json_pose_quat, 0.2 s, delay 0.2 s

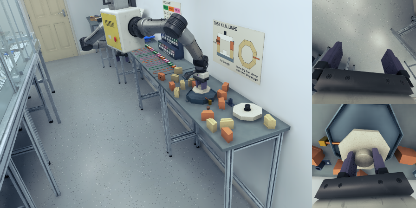R 234 -564 933, -1 0 -100, -2 100 0, 39. L 170 522 883, 0 0 -100, 50 -87 0, 94. Base. Camera -732 -1691 1636, 42 77 -48, 84 -53 -12
{"right": {"position": [0.234, -0.564, 0.933], "rotation": [0.003, 0.009, -1.000, -0.001], "gripper": 0.039}, "left": {"position": [0.170, 0.522, 0.883], "rotation": [0.000, -0.966, -0.260, 0.001], "gripper": 0.094}, "base": [0.000, 0.000, 0.000]}

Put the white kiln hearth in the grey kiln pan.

{"right": {"position": [0.233, -0.564, 0.930], "rotation": [0.004, 0.010, -1.000, 0.000], "gripper": 0.030}}
